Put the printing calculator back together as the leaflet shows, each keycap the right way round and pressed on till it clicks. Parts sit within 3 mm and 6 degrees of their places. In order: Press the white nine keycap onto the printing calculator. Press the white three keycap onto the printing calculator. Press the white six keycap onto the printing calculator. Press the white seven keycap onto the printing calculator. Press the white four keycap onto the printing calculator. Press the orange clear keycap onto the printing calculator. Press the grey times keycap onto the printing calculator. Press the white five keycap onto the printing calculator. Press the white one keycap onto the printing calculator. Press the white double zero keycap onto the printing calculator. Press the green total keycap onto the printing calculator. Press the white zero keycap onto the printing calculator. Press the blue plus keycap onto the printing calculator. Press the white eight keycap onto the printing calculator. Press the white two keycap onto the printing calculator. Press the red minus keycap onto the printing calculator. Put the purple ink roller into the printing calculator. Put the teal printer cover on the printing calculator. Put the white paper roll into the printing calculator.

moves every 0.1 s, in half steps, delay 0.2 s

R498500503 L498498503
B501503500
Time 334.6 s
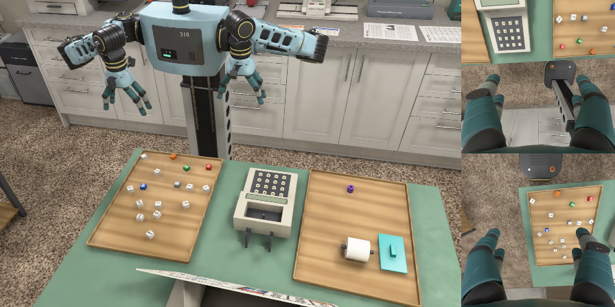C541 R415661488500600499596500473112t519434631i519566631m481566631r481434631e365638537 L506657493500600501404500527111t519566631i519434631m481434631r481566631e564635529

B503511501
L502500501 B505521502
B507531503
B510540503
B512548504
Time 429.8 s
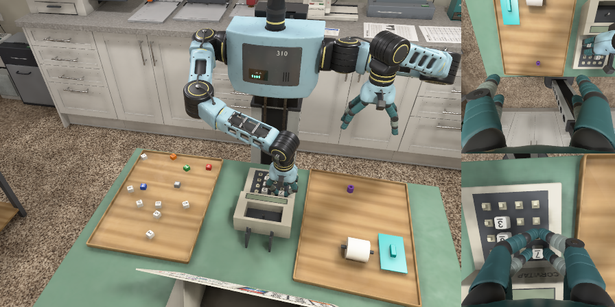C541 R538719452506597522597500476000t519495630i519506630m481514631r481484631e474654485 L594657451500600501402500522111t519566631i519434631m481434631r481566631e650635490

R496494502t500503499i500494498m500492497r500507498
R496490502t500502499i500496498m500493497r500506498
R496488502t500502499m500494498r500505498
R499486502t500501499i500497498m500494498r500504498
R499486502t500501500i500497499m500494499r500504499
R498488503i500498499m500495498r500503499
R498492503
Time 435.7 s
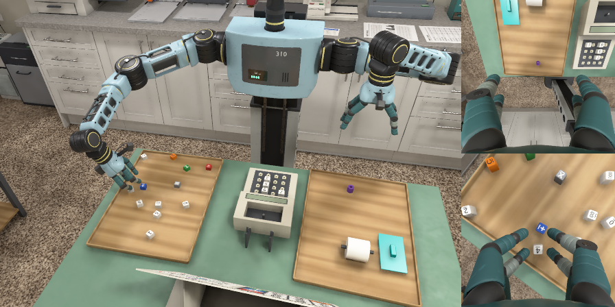C541 R412718463538591517541499409028t519478631i519522631m481522631r481478631e413652525 L593657451500600501402500522111t519566631i519434631m481434631r481566631e650636490

R502518504
R502522504e504502493
R501524503
R501520503499502502500
R501516503
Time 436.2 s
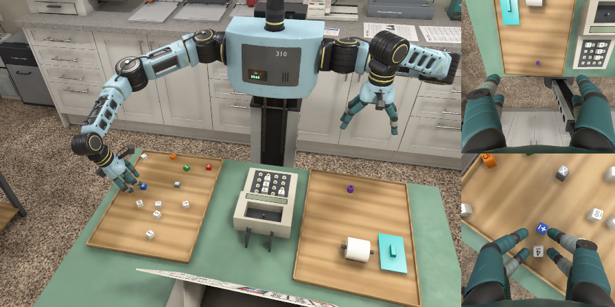C541 R413722463538591517542500409028t519478631i519522631m481522631r481478631e414652525 L593657451500600501402500522111t519566631i519434631m481434631r481566631e650635490

hold
R501504503500500500500
hold
hold
hold
Rt500505500i500496500m500495500r500505500
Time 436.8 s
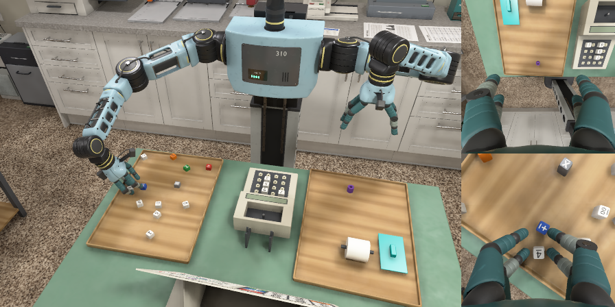C541 R412724463538591517541500409028t519478631i519522631m481522631r481478631e414653524 L593657451500600501402500522111t519566631i519434631m481434631r481566631e650635490

hold
Ri500496500m500495500r500505500
Rt500505500i500496500m500495500r500505500
Ri500496500m500495500r500505500
Rt500505500i500496500m500495500r500502500
Rt500505500i500496500m500500499r500500499
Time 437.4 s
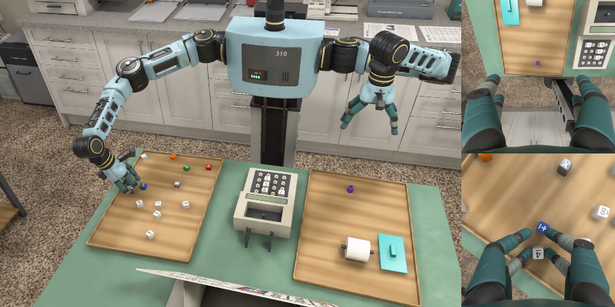C541 R413724463538591517541500409016t519484631i519517631m481517631r481483631e414653524 L593657451500600501402500522111t519566631i519434631m481434631r481566631e650635490

Rt500505500i500496500m500500499r500500499
Rt500505500i500496500
Rt500505500i500496500
Rt500505500i500496500
Ri500496500r500500501
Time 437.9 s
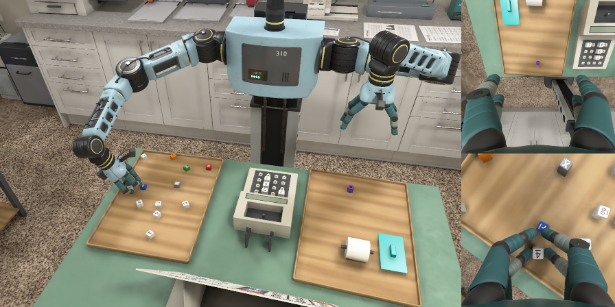C541 R413724463538591517541500409003t519492631i519511631m481517631r481483631e414653524 L593657451500600501402500522111t519566631i519434631m481434631r481566631e650635490

Ri500496500r500500501
Ri500495500r500499500
Rt500503498i500496498m500496499r500505498
Rt500507496i500491495m500490496r500510496
Rt500511495i500485492m500484494r500516494
